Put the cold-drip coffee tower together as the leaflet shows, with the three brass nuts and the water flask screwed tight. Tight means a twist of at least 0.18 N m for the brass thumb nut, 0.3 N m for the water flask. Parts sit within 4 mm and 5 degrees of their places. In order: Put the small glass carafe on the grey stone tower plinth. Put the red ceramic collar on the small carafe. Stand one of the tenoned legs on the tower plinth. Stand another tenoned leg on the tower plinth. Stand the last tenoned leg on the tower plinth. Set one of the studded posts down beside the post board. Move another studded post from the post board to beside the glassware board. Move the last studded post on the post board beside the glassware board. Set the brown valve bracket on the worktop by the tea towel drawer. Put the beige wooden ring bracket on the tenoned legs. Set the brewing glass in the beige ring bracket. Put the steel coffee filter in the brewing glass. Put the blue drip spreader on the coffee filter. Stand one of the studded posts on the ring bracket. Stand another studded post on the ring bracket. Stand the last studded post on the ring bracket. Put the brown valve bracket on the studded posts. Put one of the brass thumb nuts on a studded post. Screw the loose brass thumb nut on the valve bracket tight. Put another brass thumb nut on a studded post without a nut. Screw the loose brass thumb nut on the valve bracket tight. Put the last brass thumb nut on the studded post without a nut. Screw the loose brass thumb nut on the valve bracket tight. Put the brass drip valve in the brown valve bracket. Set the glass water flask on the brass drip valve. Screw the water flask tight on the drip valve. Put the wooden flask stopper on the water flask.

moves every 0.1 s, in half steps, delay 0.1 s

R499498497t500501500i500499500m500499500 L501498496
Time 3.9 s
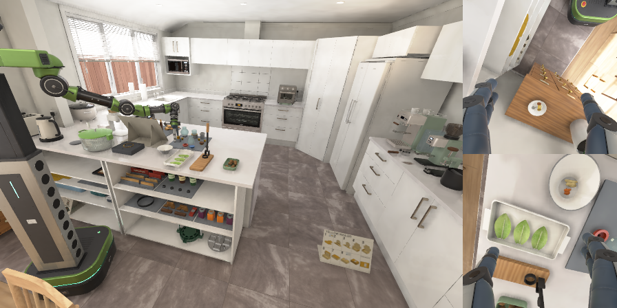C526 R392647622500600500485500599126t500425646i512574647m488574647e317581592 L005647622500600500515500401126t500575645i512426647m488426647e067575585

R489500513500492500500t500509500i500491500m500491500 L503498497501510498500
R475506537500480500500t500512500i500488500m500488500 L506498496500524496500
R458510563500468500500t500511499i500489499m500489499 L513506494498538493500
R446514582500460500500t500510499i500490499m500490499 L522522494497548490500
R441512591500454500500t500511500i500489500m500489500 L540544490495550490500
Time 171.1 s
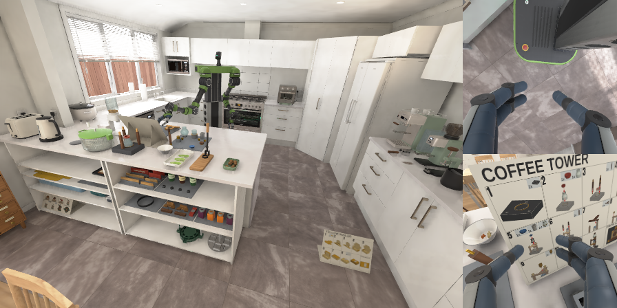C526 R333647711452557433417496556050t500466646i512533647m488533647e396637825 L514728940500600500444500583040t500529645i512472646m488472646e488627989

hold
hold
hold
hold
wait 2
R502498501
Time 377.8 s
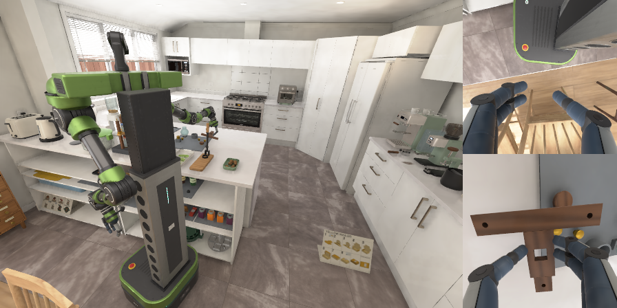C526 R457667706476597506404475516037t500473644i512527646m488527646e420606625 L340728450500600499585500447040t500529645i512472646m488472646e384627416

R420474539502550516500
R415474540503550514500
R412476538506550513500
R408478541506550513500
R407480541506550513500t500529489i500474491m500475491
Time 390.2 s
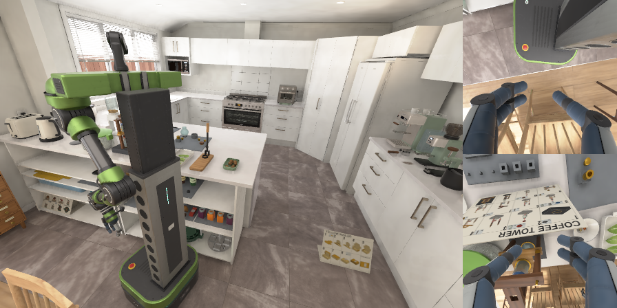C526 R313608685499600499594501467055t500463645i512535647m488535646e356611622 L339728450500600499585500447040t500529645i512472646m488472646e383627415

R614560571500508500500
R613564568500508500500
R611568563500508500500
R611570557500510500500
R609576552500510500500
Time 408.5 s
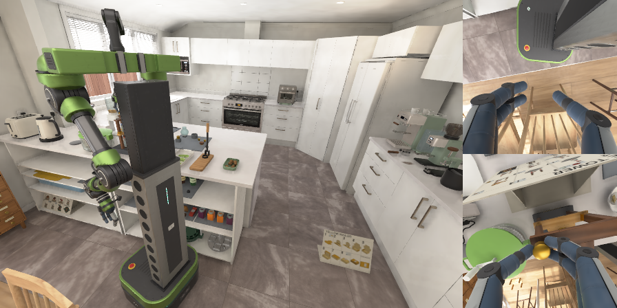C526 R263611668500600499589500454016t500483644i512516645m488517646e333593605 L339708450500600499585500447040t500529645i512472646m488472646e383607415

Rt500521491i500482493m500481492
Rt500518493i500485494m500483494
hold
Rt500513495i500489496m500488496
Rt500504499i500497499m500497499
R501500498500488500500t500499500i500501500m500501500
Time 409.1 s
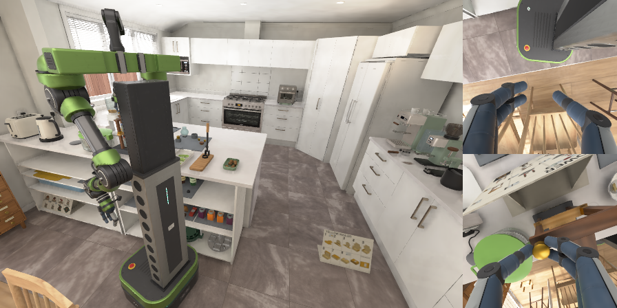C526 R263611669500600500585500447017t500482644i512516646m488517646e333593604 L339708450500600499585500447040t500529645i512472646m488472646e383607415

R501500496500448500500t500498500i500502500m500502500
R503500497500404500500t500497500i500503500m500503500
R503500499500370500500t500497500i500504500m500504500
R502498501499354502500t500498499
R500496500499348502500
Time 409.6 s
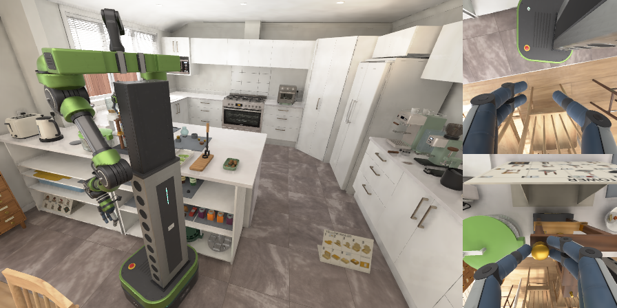C526 R264612668501600500600499492026t500478645i512520646m488522646e334591607 L339708450500600500585500447040t500529645i512472646m488472646e383607415

R500494500499350504500i500502500
R499494497499366504500
R499494497499384504500
R501496496499398502500t500499502i500499501m500498501
R501492496499424502500t500507502i500497501m500496501
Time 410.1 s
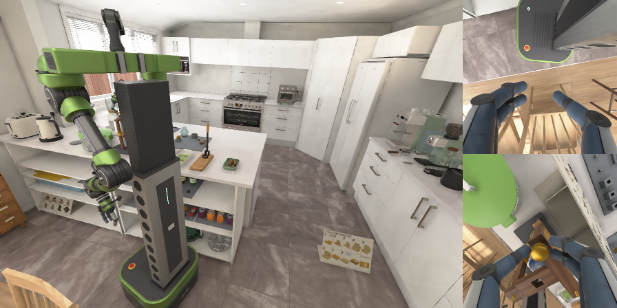C526 R263612669500600501567499574028t500477644i512522646m488523646e331572616 L339708450500600499585500447040t500529645i512472646m488472646e384607415

R502486494t500508501i500496500m500495500
R501488496500480500500t500505500i500495500m500494500
R501492496500492500500t500499500i500495500m500498499
R503498497i500495500
R504504495500500500500t500512496i500495498m500491497
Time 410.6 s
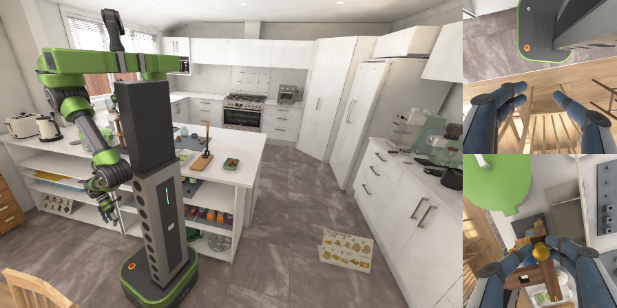C526 R263611669500600500544500590021t500480646i512516647m488520647e328557619 L339708450500600499585500447040t500529645i512472646m488472646e384607415

R503504497500520500500t500524490i500488494m500484494
R503504497500544500500t500526488i500486493m500481493
R501502496500568500500t500519491i500489495m500483494
R503502497500588500500t500520491i500488495m500480493
R504502495500604500500t500522489i500486494m500478492
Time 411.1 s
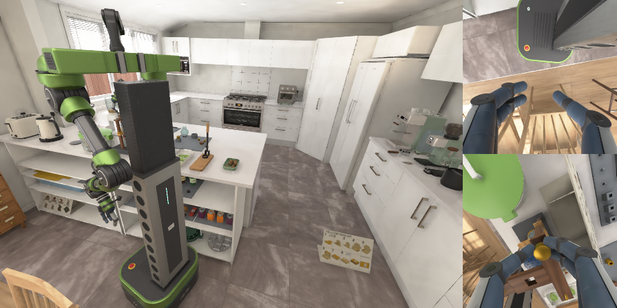C526 R263611669500600501563499578016t500484645i512514645m488520647e329566618 L339708450500600499585500447040t500529645i512472646m488472646e384607415

R504502495499616502500t500525487i500483492m500476490
R502502494499622502500i500483493
R502502494499626502500
R500502494499626502500m500475490
R500500496501626503500
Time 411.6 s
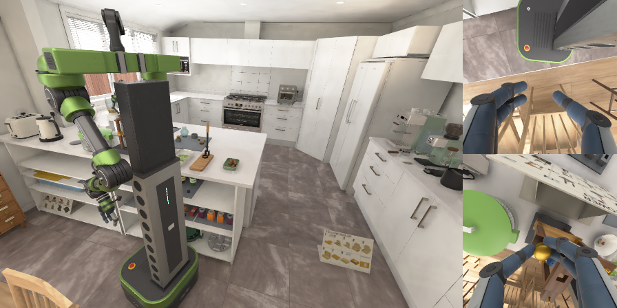C526 R264611669501600500599499511015t500485644i512514645m488520647e334585611 L339708450500600499585500447040t500529645i512472646m488472646e383607415

R500500496501624503500t500522490i500485494m500478492
R499500497504596501500t500509497i500494498m500491498
R499500497502556501500t500499500i500501500m500501500
R501500498502488501500t500498500i500502500m500502500
R503502499500426500500t500498500i500503500m500503500
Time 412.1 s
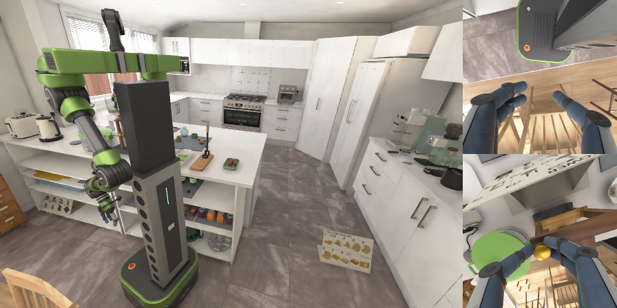C526 R263611669500600500586500450018t500483645i512515645m488521647e333593605 L339708450500600500585500447040t500529645i512472646m488472646e383607415

R503502499500380500500t500497500i500504500m500503500
R502500501500358500500t500494500i500507501m500504500
R500496500501350503500t500493500m500501500
R500494500499348504500i500505501
R499494497499362504500t500498500
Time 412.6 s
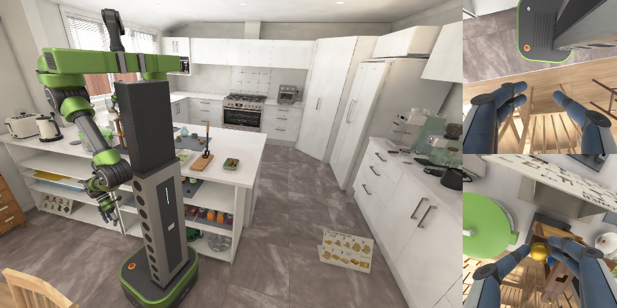C526 R264612669502600501596498526031t500475645i512522646m488525647e334586611 L339708450500600499585500447040t500529645i512472646m488472646e384607415

R500494496499380504500
R500496496499398502500i500501500
R500494496499416502500t500506500i500495500m500494499
R500488494500444500500t500511500i500495500
R503486493500470500500i500495500m500494499
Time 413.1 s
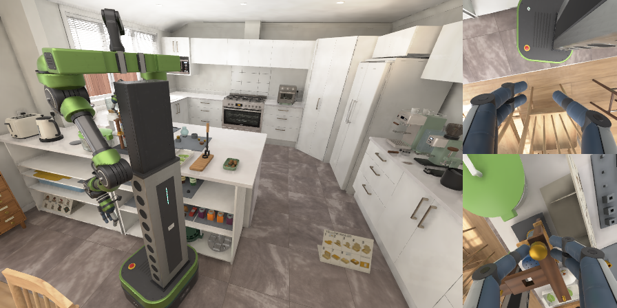C526 R263612669500600501552500585027t500477645i512522647m488522647e329565618 L339708450500600499585500447040t500529645i512472646m488472646e384607415

R505490493500488500500t500504500i500495500m500495500
R504498495t500498500i500498500m500500501
R503502497t500510496i500493497m500493497
R501504496500510500500t500522490i500486494m500485494
R501504496500534500500t500531483i500478490m500477490
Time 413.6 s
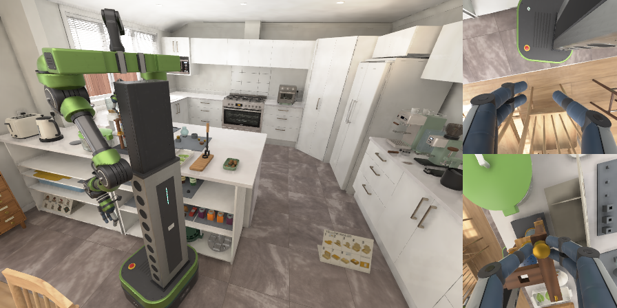C526 R263611669500600500545500590018t500483645i512517646m488519646e328558619 L339708450500600499585500447040t500529645i512472646m488472646e384607415

R503502497500560500500m500477490
R503502497500584500500t500528485
R503502497499602502500i500478491m500476490
R501502496499614502500t500527486
R501502496499622502500
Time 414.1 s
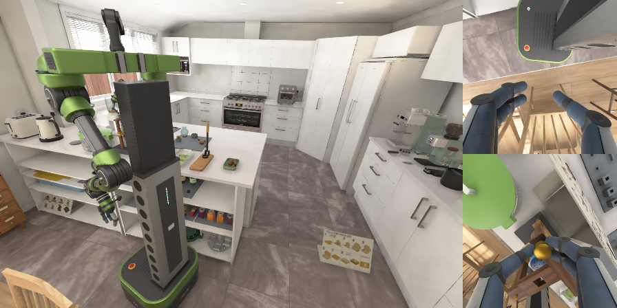C526 R263611669501600501579499561016t500485644i512517646m488519646e331573616 L339708450500600499585500447040t500529645i512472646m488472646e384607415

R501502496499624502500
R501502496499626502500
R500502496501626503500
R500502496501626503500
R500500496501606503500t500514494i500488496m500487496
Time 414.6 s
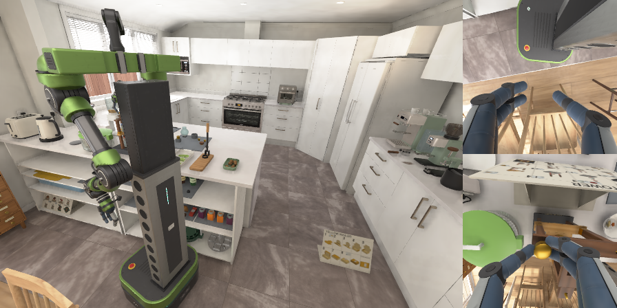C526 R264611669501600500599499483016t500485644i512517646m488519646e334589609 L339708450500600499585500447040t500529645i512472646m488472646e383607415

Rt500501500i500499500m500499500
R501500498502510501500t500499500i500501500m500501500
R503502499503444499500t500498500i500503500m500503500
R503502499501392498500t500497500i500504500m500504500
R502500501500362500500t500495500i500505500m500505500
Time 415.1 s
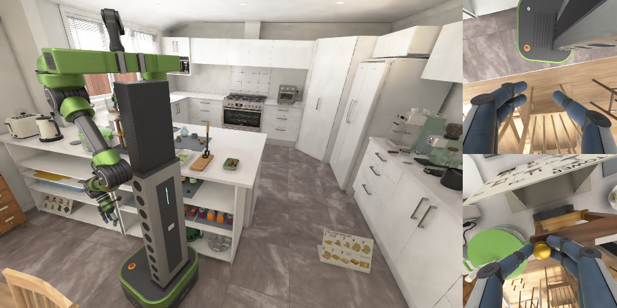C526 R264612668501600500593499463022t500481645i512520646m488521647e334593605 L339708450500600500585500447040t500529645i512472646m488472646e383607415

R500496500499350502500t500494500m500503500
R500496500499348504500m500501500
R499494497499370504500t500497501
R500494496499414504500t500499501
hold
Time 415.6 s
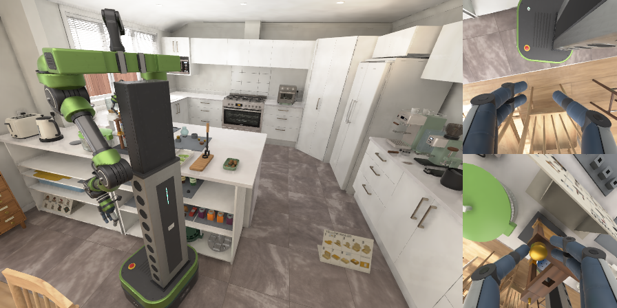C526 R264612669501600501584499554033t500475645i512524646m488525647e332580614 L339708450500600499585500447040t500529645i512472646m488472646e384607415

hold
hold
hold
hold
R501498498500474500500
R501498498500446500500
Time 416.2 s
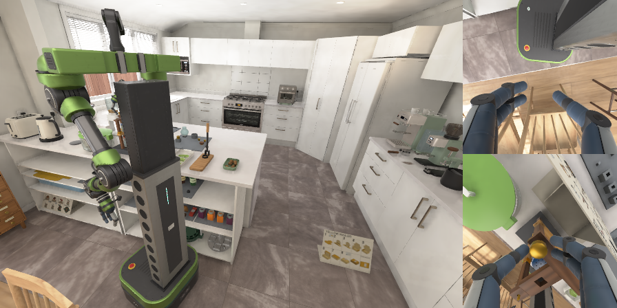C526 R264611669500600500577500564033t500475646i512524646m488525647e332575615 L339708450500600499585500447040t500529645i512472646m488472646e384607415

R500498500500424500500t500501500m500499500
R501494498500430500500t500509500i500492500m500491500
R502488494500452500500t500504499i500498500m500497499
Rt500514495i500489497m500489497
R502492494t500524489i500481493m500481493
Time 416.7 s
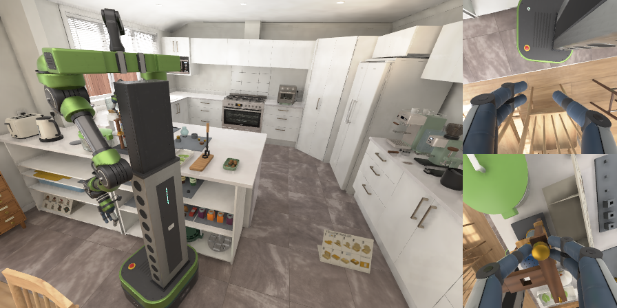C526 R263611669500600500548500588023t500480645i512520646m488520647e328559619 L339708450500600499585500447040t500529645i512472646m488472646e384607415

R501500496t500525488i500480492m500480492
R501504498m500480492
R501504498500514500500i500481493
R503502499500538500500m500479492
R503502497500560500500t500524488i500480492
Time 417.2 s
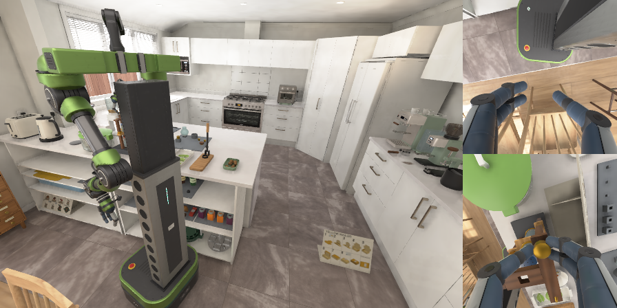C526 R263611669500600500546500589017t500484643i512518645m488518645e328556619 L339708450500600499585500447040t500529645i512472646m488472646e384607415

R503502497500580500500t500525487i500478491m500477491
R504502495499598502500
R504502495499612502500
R505502493499622502500i500479491
R505502493499626502500
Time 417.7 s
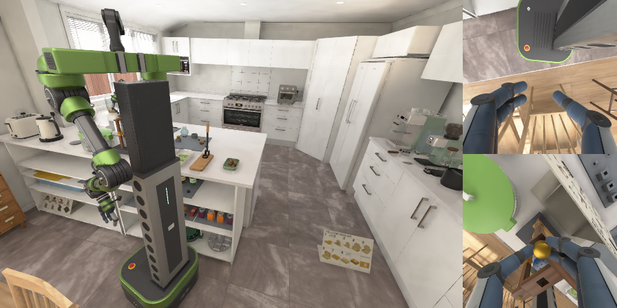C526 R263611669501600501584499555016t500484643i512517645m488517646e332577615 L339708450500600499585500447040t500529645i512472646m488472646e384607415

R502502494499626502500
R501502496501626503500
R500502496501626503500
R499500497501606503500t500513495i500489496m500488496
R499500497502570501500t500500501i500499500m500499500
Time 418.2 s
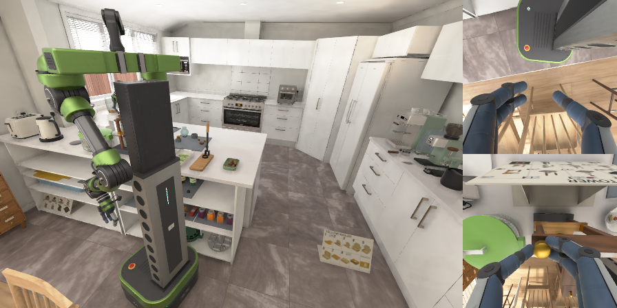C526 R264611669501600500597499475016t500484643i512517645m488517646e334591607 L339708450500600499585500447040t500529645i512472646m488472646e383607415

R499500497502510501500t500499500i500501500m500501500
R501502498502444501500t500498499i500503500m500503500
R503502499500392500500t500498499i500504500m500504500
R504500500500362500500m500503500
R503496499499350502500t500498500
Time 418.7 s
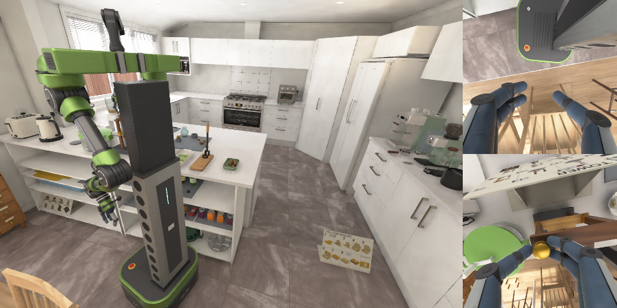C526 R263612668501600500596499471023t500480644i512520646m488520646e334592606 L339708450500600500585500447040t500529645i512472646m488472646e383607415

R501496498499348502500t500499500
R499494497499356504500
R499494497499372504500
R499494497499388502500
R501494496499408502500t500503502i500495501m500496501
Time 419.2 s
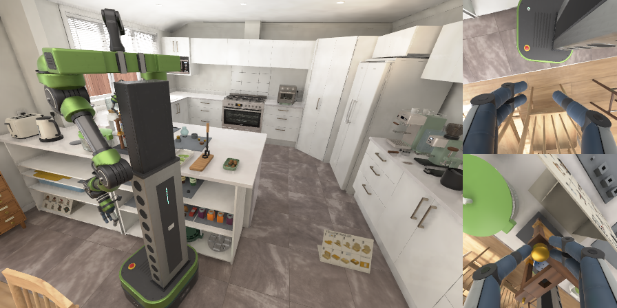C526 R263612669501600501578499563027t500478644i512522646m488522646e331575615 L339708450500600499585500447040t500529645i512472646m488472646e384607415

R502488494499438502500t500496502i500492501
R502488494t500496501i500496500m500496500
R502492494500486500500i500495500m500494500
R501498496t500511497i500494498m500493498
R501504496t500501500i500499500m500498500
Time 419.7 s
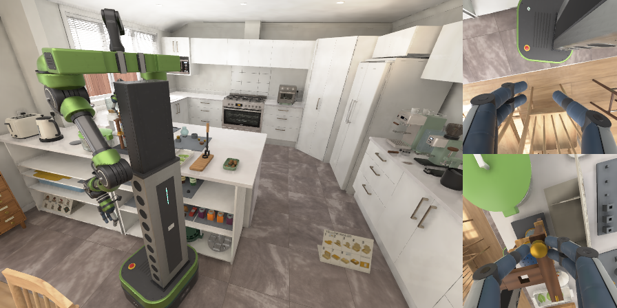C526 R263611669500600500545500589024t500475645i512516646m488517647e328558619 L339708450500600499585500447040t500529645i512472646m488472646e384607415

R501506498500508500500t500502499i500497499m500497499
R503506499500530500500t500512495i500487495m500488495
R503504497500552500500t500525489i500479491m500480491
R504502495500572500500t500528486i500477489m500477489
R504502495500590500500m500478490
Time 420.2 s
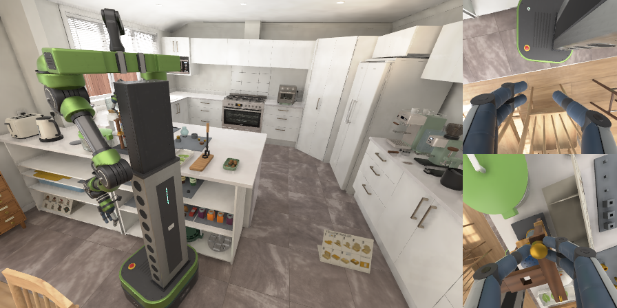C526 R263611669500600501554500584017t500479644i512513646m488513645e329563618 L339708450500600499585500447040t500529645i512472646m488472646e384607415

R504502495499606502500
R502500494499618502500t500526488
R502500494499624502500
R500500496499626502500
R501500496501626503500
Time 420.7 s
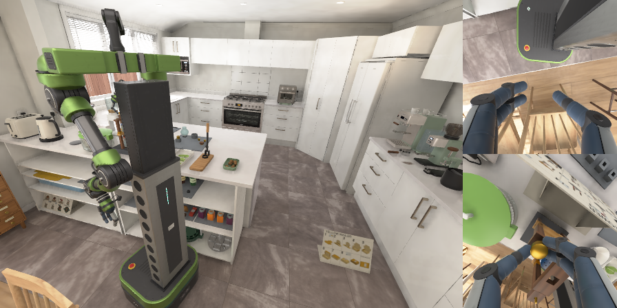C526 R264611669501600500595499531016t500480643i512513645m488513645e333583612 L339708450500600499585500447040t500529645i512472646m488472646e384607415

R499500497501626503500
R499500497501618503500t500519492i500484493m500484493
R499500497501584503500t500506498i500495498m500495498
R501500498501538503500t500499500i500501500m500501500
R501500498502470501500t500498500i500502500m500502500
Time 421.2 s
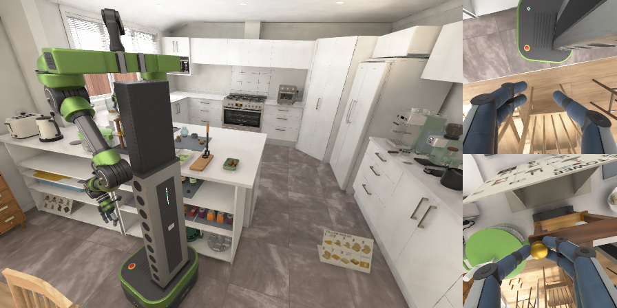C526 R263611668500600499589500455017t500479643i512513646m488514646e333593605 L339708450500600500585500447040t500529645i512472646m488472646e383607415

R503500499500412500500t500497500i500503500m500503500
R502500501500372500500i500503500m500503500
R502498501500354500500
R500496500501348503500
R499494497499350504500
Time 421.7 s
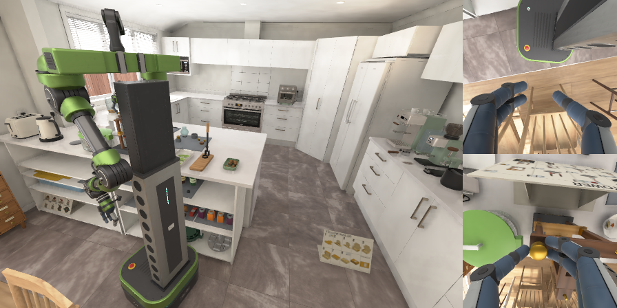C526 R264612669502600500600498502025t500475644i512517646m488518646e334588609 L339708450500600499585500447040t500529645i512472646m488472646e383607415

R499494497499366504500
R499494497499384504500
R501496498499400502500t500498502i500500501m500500501
R501492496499424502500t500506502i500497501m500497501
R502486494t500509502
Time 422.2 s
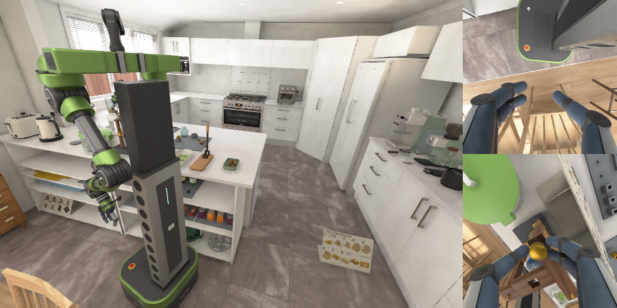C526 R263612669500600501562499578026t500475644i512518646m488518646e330568617 L339708450500600499585500447040t500529645i512472646m488472646e384607415

R503488493498478499500t500503500i500499500m500499500
R502494494500492500500t500508496i500491497m500490497
R501498496t500519490i500482492m500481492
R501504496t500526486i500478489m500477489
Rt500526486i500479490m500477489
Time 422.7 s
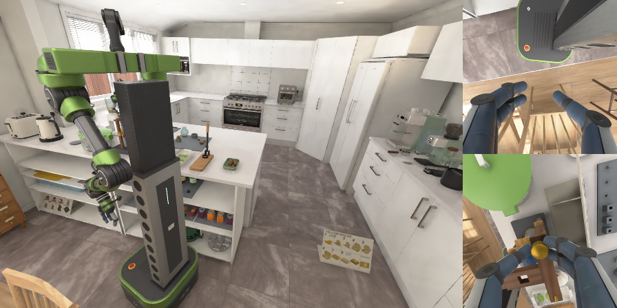C526 R263611669500600500544500590017t500480645i512514646m488515646e328557619 L339708450500600499585500447040t500529645i512472646m488472646e384607415

R501502496500500500500t500527487i500478490m500476489
hold
Rt500526487
hold
R503500497
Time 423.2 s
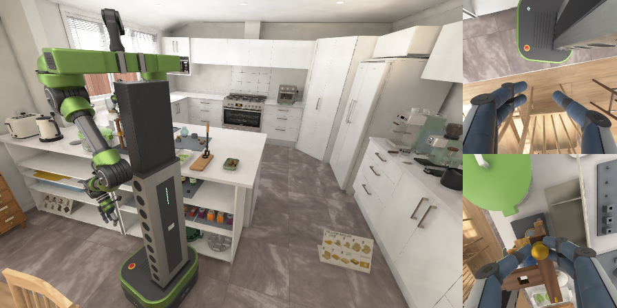C526 R263611669500600501544500590016t500481644i512513645m488515646e327556619 L339708450500600500585500447040t500529645i512472646m488472646e384607415

hold
hold
R503500497500524500500
R503500497500548500500
R503500497499570502500
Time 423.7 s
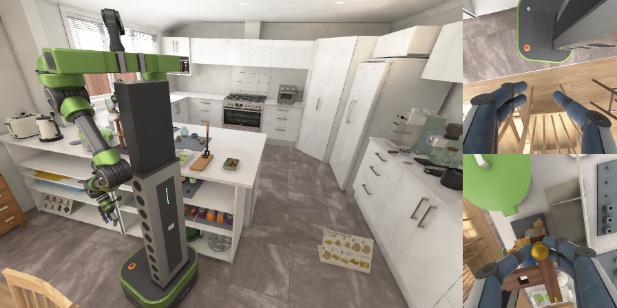C526 R263611669500600501546499589016t500481644i512513645m488515646e328557619 L339708450500600499585500447040t500529645i512472646m488472646e383607415

R504500495499588502500
R504500495499604502500
R502500494499616502500
R500500494499624502500m500475488
R500500494499626502500
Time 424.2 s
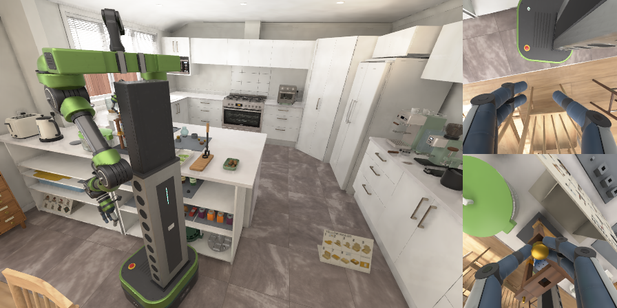C526 R264611669501600501587499549016t500481644i512513645m488515646e332579614 L339708450500600499585500447040t500529645i512472646m488472646e384607415

R500500496499626502500
R500500496501626503500
R500500496501622503500t500521491i500482493m500480491
R499500497501592503500t500508497i500493497m500492497
R499500497501550503500t500499500i500501500m500501500
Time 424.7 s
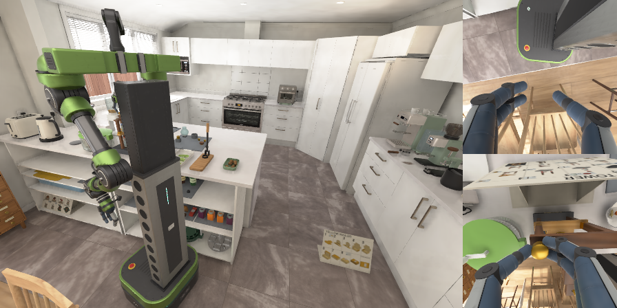C526 R264611669501600499595499469016t500481644i512513646m488515646e334591606 L339708450500600499585500447040t500529645i512472646m488472646e383607415

R501500498502482501500t500498500i500502500m500502500
R501502498502422501500t500498500i500503500m500503500
R503500499502378501500t500497500i500504500m500504500
R503498499500356500500
R503496499499348502500
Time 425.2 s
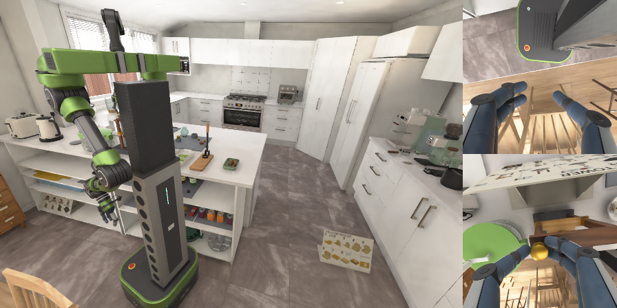C526 R263612668501600500598499478024t500477644i512516646m488519646e334591607 L339708450500600500585500447040t500529645i512472646m488472646e383607415

R500494500499348502500i500505500m500504500
R499494497499362504500
R499494497499382504500
R499494497499398502500i500502500
R501492496499420502500t500506501i500497501m500492500
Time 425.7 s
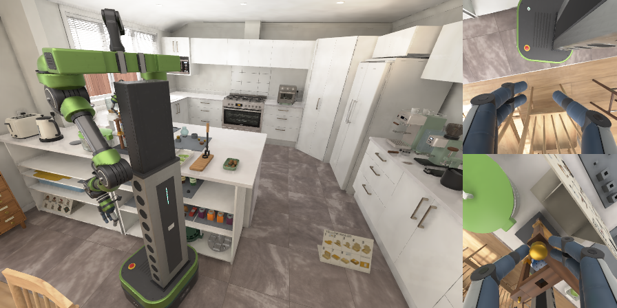C526 R263612669501600501574499567030t500475644i512522646m488523646e331574616 L339708450500600499585500447040t500529645i512472646m488472646e384607415

R502486494497446501500t500509502i500492501m500490501
Rt500501501i500500501m500500501
R502492494t500507497i500493498m500494498
R501500496t500518491i500486494m500484493
R501504496t500523488i500481492m500480491
